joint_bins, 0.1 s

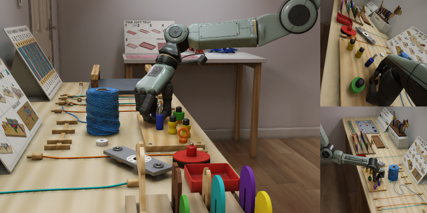R joints 6 16 69 35 -69 -70, 613 65 19, 0 0 -100, 56 83 0, 13, tips 22 33 128, 24 78 130, 8 52 82, -13 49 73. Torso joints 784. Camera 514 1229 318, 7 -97 -21, -100 -8 1

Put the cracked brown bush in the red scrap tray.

128 127 131 128 126 129 0 128 128 128 128 128 128 128 128 128 128 128 128 128
